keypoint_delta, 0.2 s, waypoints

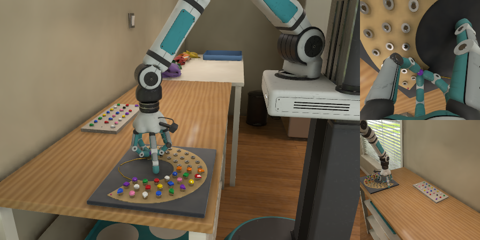R -93 426 848, 0 100 0, -100 0 10, 11, tips 0 -13 132, 101 -33 139, 7 12 132, -8 11 132, -101 -33 138. Base. Camera 444, 0 34 94, 100 1 0

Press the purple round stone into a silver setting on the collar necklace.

R501505501494501500503501498t500501499i500500500m500498499r501500499l501500501 B500500500
